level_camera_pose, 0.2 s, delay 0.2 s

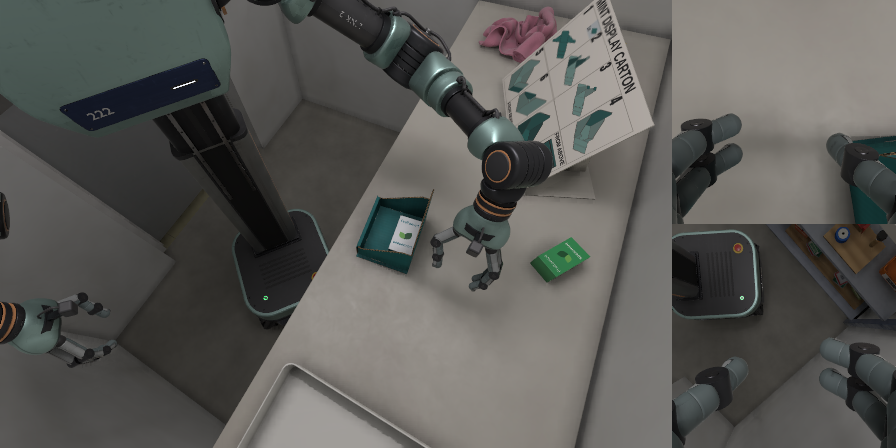R -507 613 104, 23 97 9, 36 0 -93, 49, tips 0 -34 145, 12 33 146, -12 32 146. L 171 638 207, -23 89 -39, -85 2 53, 58, tips 0 38 145, 12 -37 147, -12 -37 147. Base. Camera 796, -9 89 45, 100 10 0
R373653276523597509536500407049t500500500i500500500m500500500 L543660302477589461415502553058t500500500i500500500m500500500 B500500500

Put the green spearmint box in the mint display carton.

R373653276522597509536500407050m500501500 L565667304487587452405503530077t500508500i500491500m500491500
